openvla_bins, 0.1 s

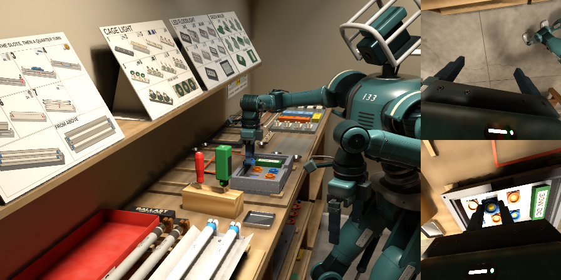R 146 69 1747, 1 96 29, 31 -27 91, 33. L 298 193 1044, 3 96 29, 62 -24 74, 110. Base. Camera 675, -2 -96 -29

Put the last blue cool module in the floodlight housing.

130 136 130 128 128 128 0 128 128 128 128 128 128 255 128 128 128
